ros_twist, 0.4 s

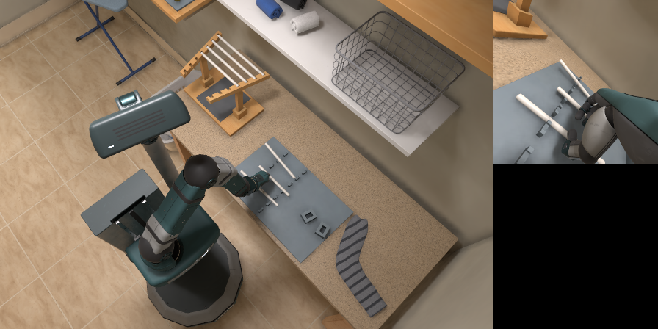R 49 467 45, 0 0 -100, 1 100 0, 11, tips 17 28 107, 17 66 108, 6 43 74. Base. Camera 466 78 1531, -32 25 -91, 66 75 -3

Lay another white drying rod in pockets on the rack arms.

twist: {linear: {x: 0.003, y: -0.002, z: -0.044}, angular: {x: 0.00, y: 0.00, z: 0.00}}
gripper: {position: 0.011}
thumb: {thumb_x: 0.000, thumb_y: 0.000, thumb_z: 0.000}
index: {index_x: 0.000, index_y: 0.000, index_z: 0.000}
middle: {middle_x: 0.000, middle_y: 0.000, middle_z: 0.000}
cmd_vel: {linear: {x: 0.000, y: 0.000}, angular: {z: 0.000}}
